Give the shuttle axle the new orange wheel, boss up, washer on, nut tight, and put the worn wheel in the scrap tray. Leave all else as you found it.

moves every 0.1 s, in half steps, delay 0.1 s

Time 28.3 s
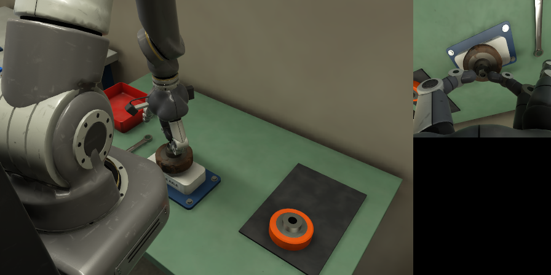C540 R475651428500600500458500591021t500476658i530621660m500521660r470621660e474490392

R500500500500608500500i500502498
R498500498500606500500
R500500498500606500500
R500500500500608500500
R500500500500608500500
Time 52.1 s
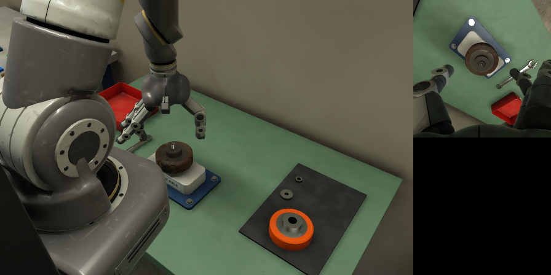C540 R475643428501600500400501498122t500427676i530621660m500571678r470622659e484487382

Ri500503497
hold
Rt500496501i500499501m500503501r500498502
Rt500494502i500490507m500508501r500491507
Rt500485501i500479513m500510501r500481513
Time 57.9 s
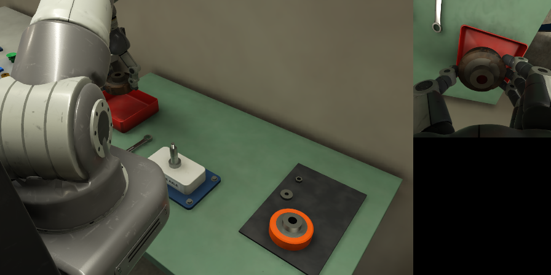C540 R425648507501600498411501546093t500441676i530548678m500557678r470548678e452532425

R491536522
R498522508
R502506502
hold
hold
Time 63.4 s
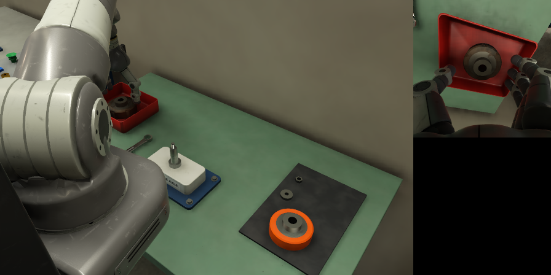C540 R424661509501600500411500546112t500431676i530567678m500567678r470566678e450541428

R560456436498496500500
R570474424498496500500
R572480420498494500500
R570482422498494500500
R570484424498494500500
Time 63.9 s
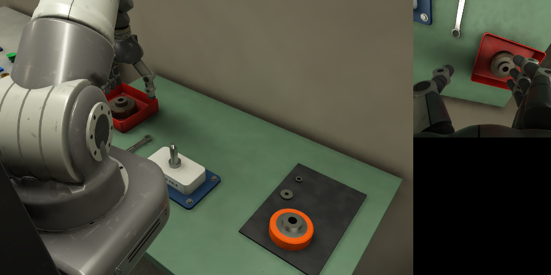C540 R438649494501600500409500542121t500427676i530571678m500571678r470571678e463518418

R572484422498494500500
R572484418498496500500
R574482418498496500500
R576482422498494500500
R576486424498494500500
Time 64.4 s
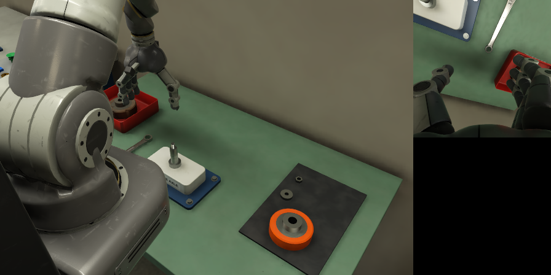C540 R457645473500600500407500537121t500426676i530571678m500571678r470571678e475503405

R576488422498494500500
R574492420498494500500
R574494418498496500500
R576498420498496498500
R578498420498494498500
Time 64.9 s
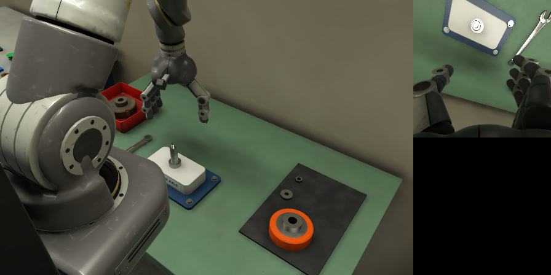C540 R480641449500600500405500532121t500426676i530571678m500571678r470571678e486493390

R576500420500494500500
R576498422500496500500
R574502420498496500500
R576508418498494500500
R574512418498494500500
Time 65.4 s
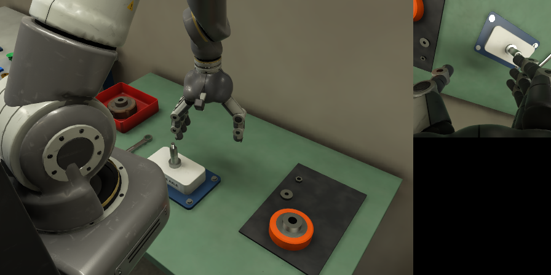C540 R501641427500600500404500527122t500426676i530571678m500571678r470571678e495488376

R574514420500494500500
R572516422500496498500
R572516420500496498500
R572516420500494500500
R574516422498494500500
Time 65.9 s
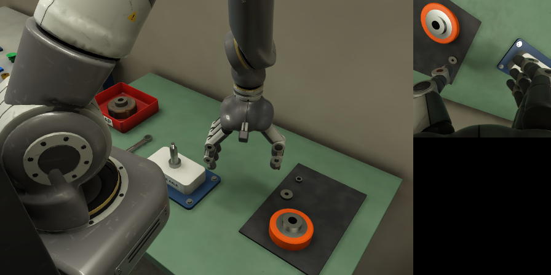C540 R522645405500600500402500521122t500426676i530571678m500571678r470571678e505489363

R576516422498496498500
R574516424500496498500
R564528434500496500500
R551546449500496500500
R533548471
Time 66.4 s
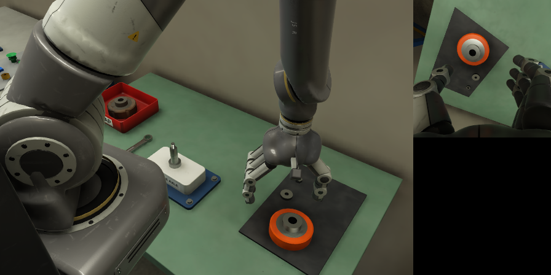C540 R541651384500600500401500516122t500426676i530571678m500571678r470571678e517493349

R514536492
R502520498
R498508500
hold
hold
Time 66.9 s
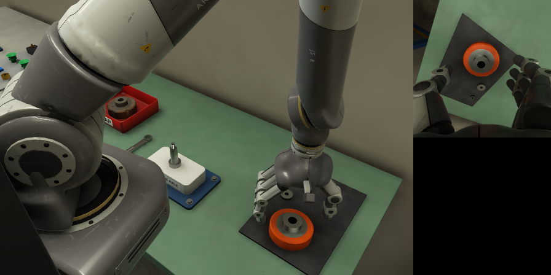C540 R546659380500600500401500515122t500426676i530571678m500571678r470571678e523500349

hold
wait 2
R498500500
hold
hold
R500502500t500502500i500499500
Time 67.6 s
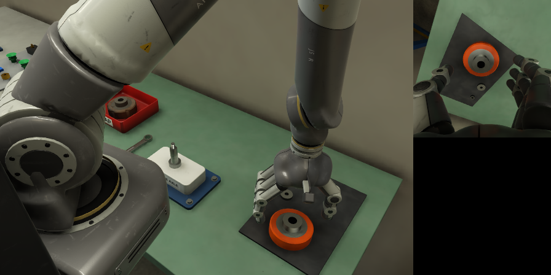C540 R546659380500600500401500515122t500426676i530571678m500571678r470571678e523499350

R502514500t500503500
R502528500t500507500i500497500m500497500r500498500
R502548500t500501500i500499500m500499500r500499500
R502562498t500506501i500497501m500497501r500497501
R500554496t500499500i500499500m500499500r500499500
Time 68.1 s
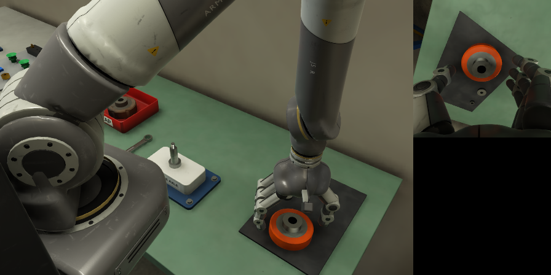C540 R546668380500600500401500515116t500430676i530570678m500570678r470570678e526504353

R498534498t500502500i500498500m500498500r500498500
R498514500t500505500i500496500m500496500r500497500
R500504500t500498500i500501500m500500499r500500499
hold
Rt500500499i500497500m500497500r500497500
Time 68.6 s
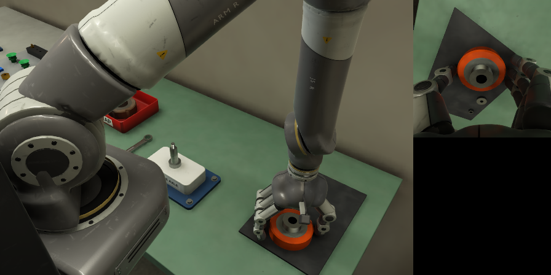C540 R546674380500600500401500515111t500433676i530567679m500567678r470567678e530510358

Rt500510499i500489499m500488500r500488500
Rm500487500r500487500
Rt500510500i500489500m500488500r500488500
Rt500499500i500494500m500495500r500495500
Rt500493500i500494500m500500501r500495500
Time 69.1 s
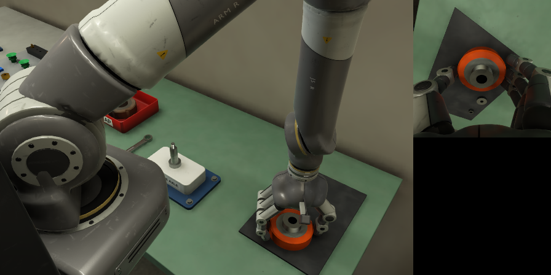C540 R546674380500600500401500515095t500439676i530556678m500557678r470554678e529510358

Ri500495500r500496500
Rt500507500i500497500m500495500r500496500
Rt500521500i500492500m500488499r500491500
Rt500528499i500489499m500485499r500488499
Rm500485499
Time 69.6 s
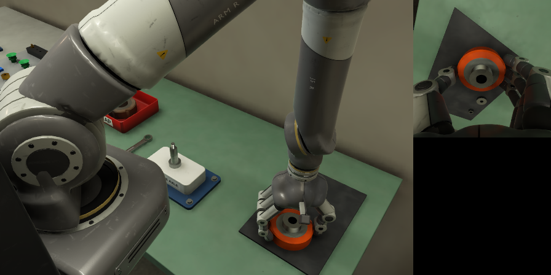C540 R546674380500600500401500515093t500440676i530549678m500556678r470549678e529510358

R500498500t500524498i500489499m500482499r500487499
R500488498
R500474498
R500446500i500490499
R496422502
R484402510
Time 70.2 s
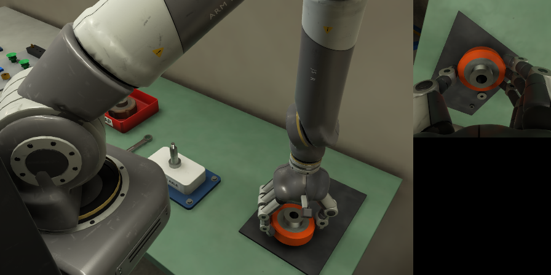C540 R546667380501600500401501515092t500440676i530548678m500556678r470549678e527506355

R473400521
R453414537500496500500
R433436550500494500500
R424458558500494500500
R420474560500494502500
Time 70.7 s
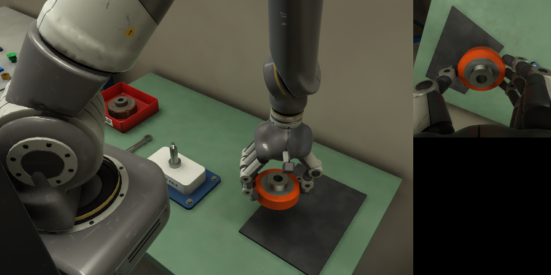C540 R536647387501600500401501513092t500440676i530548678m500556678r470549678e512490350

R418482560500494502500
R418484558500494500500
R416482556500494500500
R416482556500492502500
R418480558500492502500
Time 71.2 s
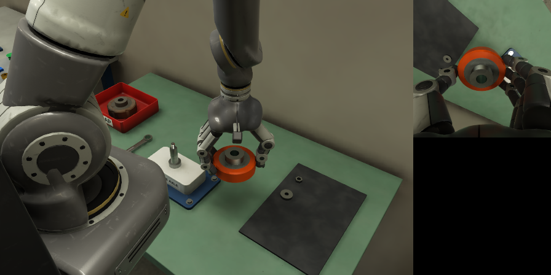C540 R511642405501600500400501507092t500440676i530548678m500556678r470549678e500485361

R418482558500494502500
R416484560500494500500
R414488561500494500500
R414490559502494502500
R418496554502494502500
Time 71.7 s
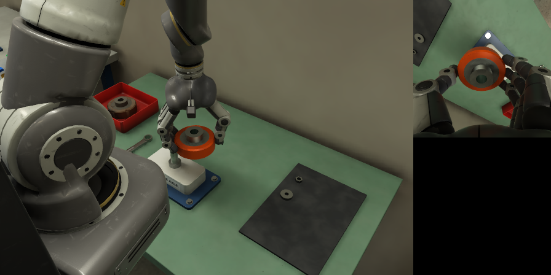C540 R490639419501600499400501501092t500440676i530548678m500556678r470549678e490484372

R437510540
R459526525500496500500
R480528513
R496522504
R500508498
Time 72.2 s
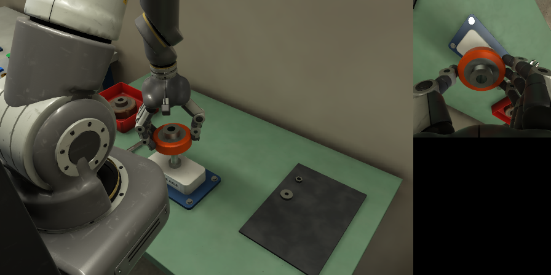C540 R475644429501600499400501498092t500440676i530548678m500556678r470549678e485488384

hold
hold
hold
R502496500
R502500498
R500506496
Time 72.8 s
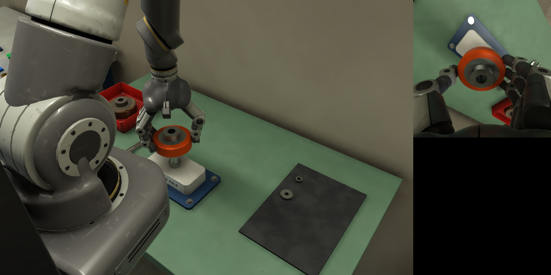C540 R475646429501600500400501498092t500440676i530548678m500556678r470549678e485489385

R498512496
R500520498
R502526498
R500536496
R500540498
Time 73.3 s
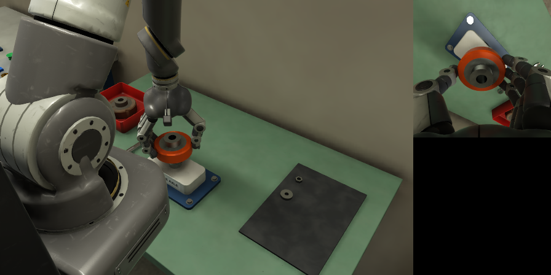C540 R475652429501600500400501497092t500440676i530548678m500556678r470549678e485493390

R500532498
R500518498
R500504498
hold
hold
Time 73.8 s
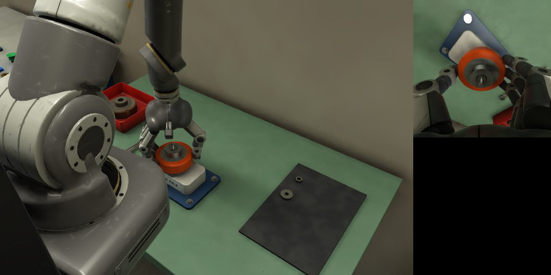C540 R475660429501600500400501498092t500440676i530548678m500556678r470549678e484498397

R500502498t500518499i500494499m500484499r500494499
Rt500511502i500501501m500491501r500500501
Rt500495505i500532501m500503503r500525503
Rt500478503i500556493m500522502r500560490
R498502498t500468499i500561485m500528500r500564482
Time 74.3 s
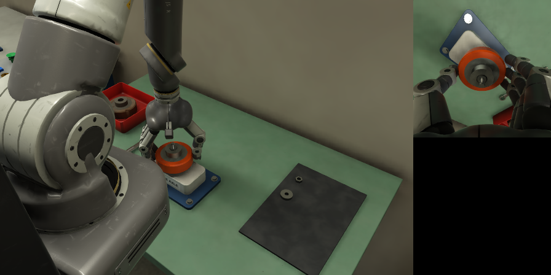C540 R475660429501600500400501498097t500438679i530564680m500559680r470563681e484498397

Rt500477497i500547478r500543482
Rt500488497i500523486m500515497r500518489
Rt500493497i500513490m500508498r500512491
hold
R500498500
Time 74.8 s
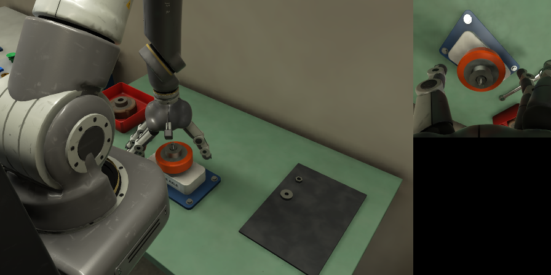C540 R475660428501600500400501497152t500410677i530624658m500589678r470622660e484498397

R500488500m500501500
R500474500
R500452500
R506434498
R532434491
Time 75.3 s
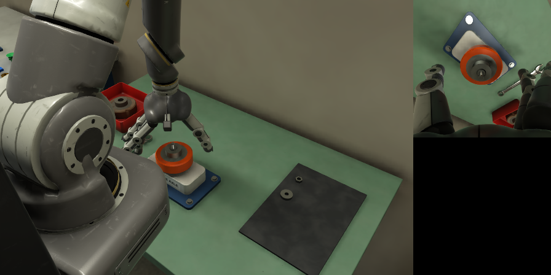C540 R475654429501600500400501498152t500407676i530625657m500590678r470624658e484494392

R562448482t500505500m500496500
R583472476t500513500m500488500
R597490473t500512500
R601498471t500511500m500490500
R603502471t500508500m500489500
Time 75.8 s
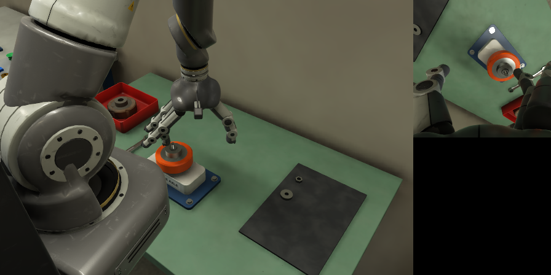C540 R495643423501600500400501497137t500419676i530625657m500579678r470624658e494488376

R603506471t500507500m500489500
R601508473t500506500m500489500
R601518471t500506499m500489499
R599530469t500507500m500489500
R597538471t500507500m500489500
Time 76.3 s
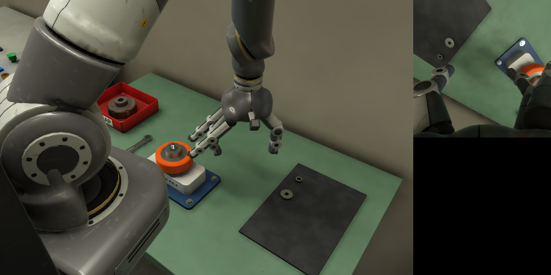C540 R520645416500600500400500497113t500428676i530625657m500564678r470624658e508492366

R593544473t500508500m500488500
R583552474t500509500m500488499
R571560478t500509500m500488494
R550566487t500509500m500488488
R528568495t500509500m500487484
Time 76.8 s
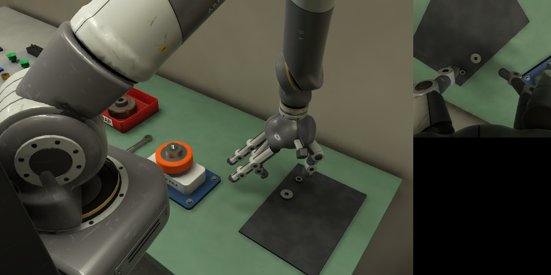C540 R544659409500600500400500497084t500439676i530625657m500546676r470624658e524505363

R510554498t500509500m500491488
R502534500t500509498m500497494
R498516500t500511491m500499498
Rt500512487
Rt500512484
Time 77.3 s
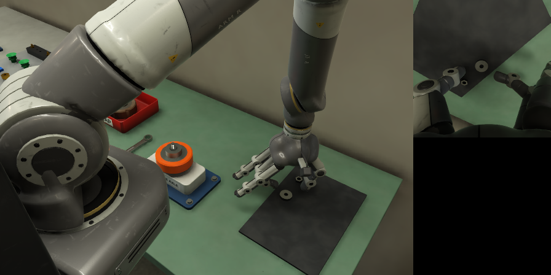C540 R548671408500600500400500497055t500455672i530625657m500533660r470624658e529515367

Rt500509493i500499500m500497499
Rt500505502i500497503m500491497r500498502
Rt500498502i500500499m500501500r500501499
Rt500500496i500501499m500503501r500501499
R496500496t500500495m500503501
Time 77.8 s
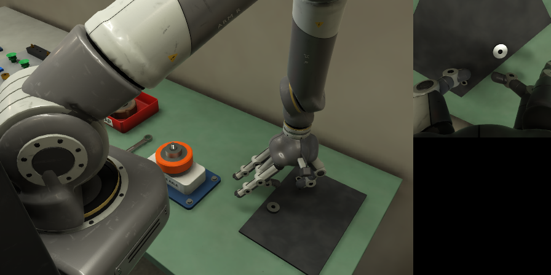C540 R548671408501600500400501497040t500465663i530624657m500528659r470623658e529514367

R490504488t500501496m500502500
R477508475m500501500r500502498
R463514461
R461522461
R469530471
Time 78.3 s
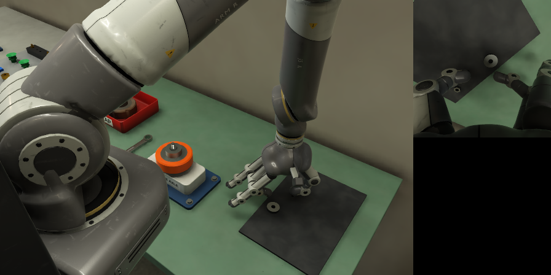C540 R543673403501600500400501497044t500465658i530621660m500532660r470623659e528513368

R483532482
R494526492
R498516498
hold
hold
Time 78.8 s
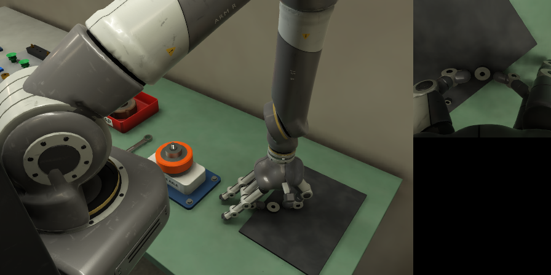C540 R539680398501600500400501498044t500465658i530621660m500532660r470623659e527516373

R502500500t500507500m500495500r500502498
Rt500514500m500488500
R500500500
Rt500500499i500503497m500499500r500502498
Rt500499499i500501499m500499499r500500499
Ri500498501m500498498r500498502
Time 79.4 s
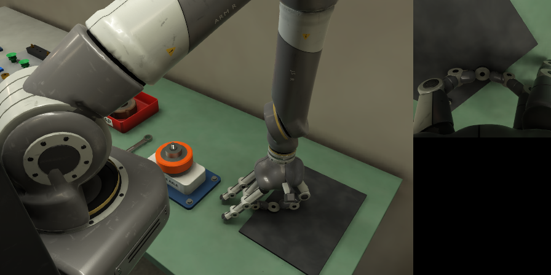C540 R539680398501600500400501498025t500475658i530621660m500524660r470622659e527516374

Rt500502499i500497502m500495498r500496503
Rt500503499i500496503m500495498r500496503
Rm500497499
hold
Rt500503499
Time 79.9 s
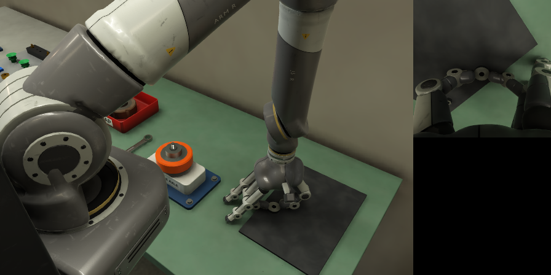C540 R539680398501600500400501497024t500474657i530612667m500522659r470613667e527516374

R500498500m500497499
R500488500m500496499
R498472500t500504499i500503498m500495499r500503498
R498444500i500501499m500494498r500501499
R496422502t500505498i500500499m500493497r500499500
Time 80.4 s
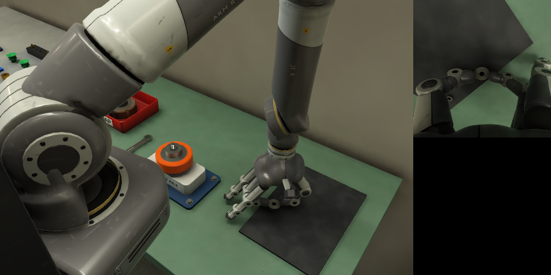C540 R539676398501600500400501497024t500475658i530611668m500522659r470612668e527514372

R482408509t500505498i500498501r500498501
R465408519i500494504m500492497r500494504
R441422528i500492505r500492505
R423438534
R413450541
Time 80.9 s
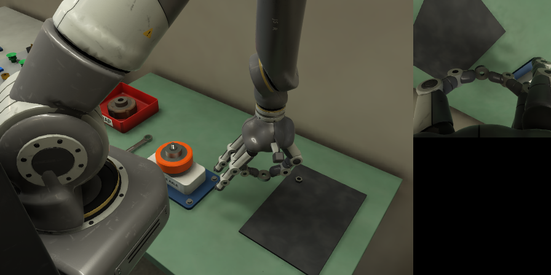C540 R529653403501600500400501498023t500475658i530605672m500522660r470605672e515496362

R407458545i500496502r500497501
R403470545
R403482547i500496502r500497501
R401490549i500497501r500495502
R401496547
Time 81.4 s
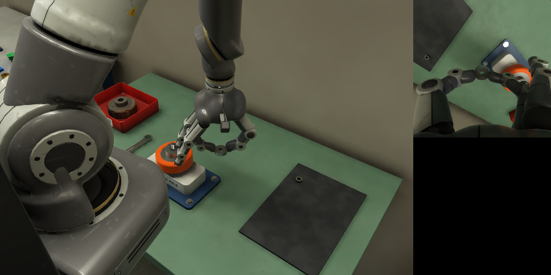C540 R503644415501600500400501498023t500475658i530599674m500522660r470600674e500488369

R403498547i500497501r500496502
R407498547i500497501
R415502544
R431510536
R461520519
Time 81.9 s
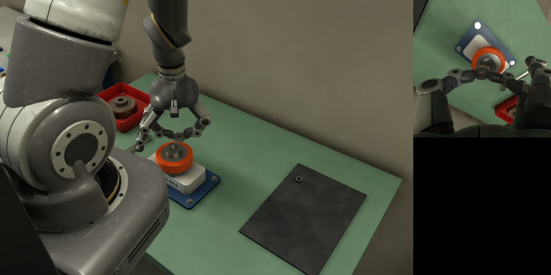C540 R478644427501600500400501498023t500475658i530595676m500522660r470595676e487488381

R488524506
R502514500
hold
R500500498
hold
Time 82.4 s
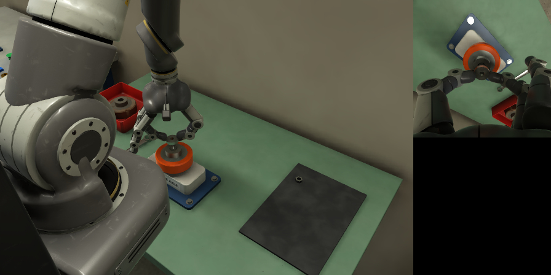C540 R475648429501600500400501498023t500475658i530595676m500522660r470595676e485490387

hold
R502502502
R502504502
R500508502
R500510502
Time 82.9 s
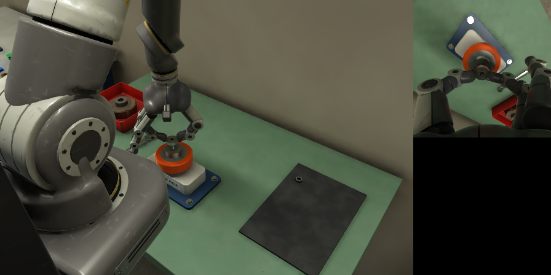C540 R475648429501600500400501498023t500475658i530595676m500522660r470595676e486491387

R500510500
R500510500
R500512500
R500512500
R500510500
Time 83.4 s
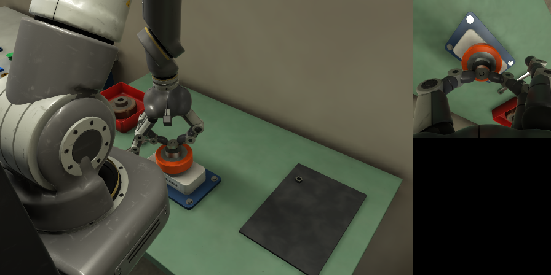C540 R475652429501600500400501497023t500475658i530595676m500522660r470595676e485493390

R500510500
R498510500
R498508500
R500500500
hold
hold
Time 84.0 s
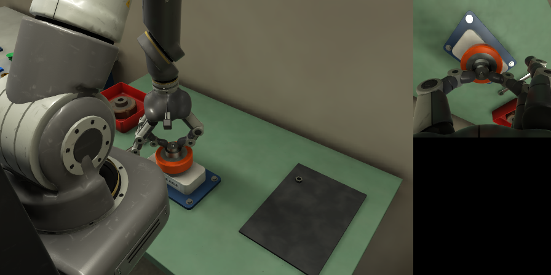C540 R475654429501600500400501498023t500475658i530595676m500521659r470595676e485494392

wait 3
Rt500504498m500494497
Rt500502499m500498499
Rt500499500m500501500
Rt500498500m500502500
Rt500496500m500504500
Rt500495500i500502499m500505500r500502499
Rt500492500i500515492m500508500r500515492
Rt500494500i500517491r500519489
Ri500516490r500519488
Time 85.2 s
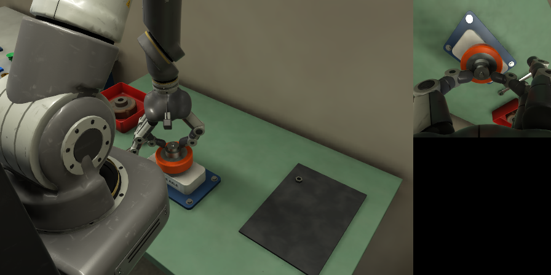C540 R475654429501600500400501497033t500470658i530599674m500527659r470599675e485494392

Ri500515489r500516489
Ri500513490r500512491
Ri500509493
R500498500i500505496r500503497
R500490500r500501499
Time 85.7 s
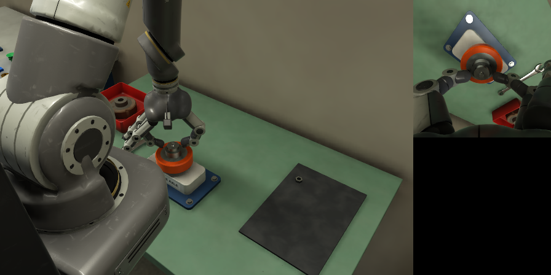C540 R475654429501600500400501497042t500466658i530623658m500531660r470624658e485494392

R502478500r500501499
R514460500r500504497
R532448497t500505500m500497501r500503497
R564464494t500506500m500496501
R592490493m500495500
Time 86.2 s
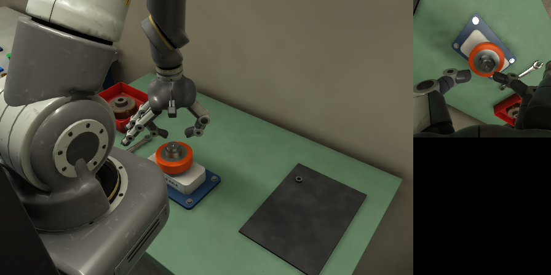C540 R478646429501600500400501497041t500467658i530624657m500531660r470624657e487489384

R606502493t500504500m500495500
R608502491t500500499m500498499r500499501
R604500489t500500499m500498500r500500501
R604502489m500498499
R606508491t500501499i500496503m500495498r500496503
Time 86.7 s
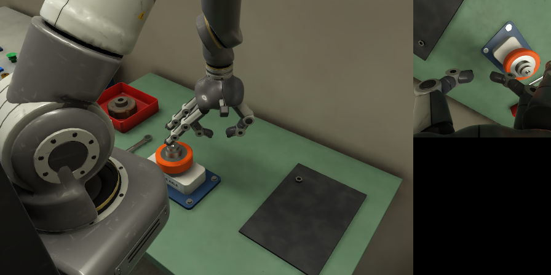C540 R508644427500600500400500497030t500472657i530624657m500525660r470625657e502492375

R606516491t500500501i500501500m500499500r500499500
R604526489t500502500i500499501m500497499r500500499
R602532489t500501501i500503498m500502501r500505496
R600534489m500502501
R600534491
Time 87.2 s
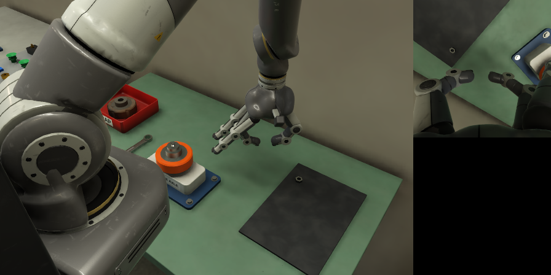C540 R537651424500600500400500497027t500473658i530625657m500523659r470620661e517501369

R596542491r500504496
R586554492
R562564494r500503497
R534568497r500504496
R514554500r500503497
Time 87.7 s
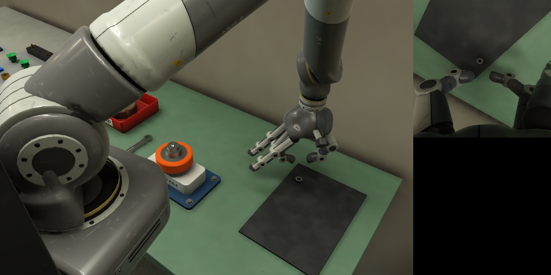C540 R559665422500600499400500497028t500473658i530625657m500524660r470622660e530517368

R502536500r500505496
R500516500
Rr500503497
hold
hold
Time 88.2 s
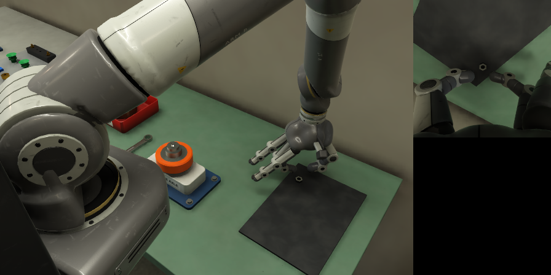C540 R560672422501600500400501498028t500473658i530625657m500524660r470625657e533523370

R498508500
R496518500
R494528502
R496532502
R498530500
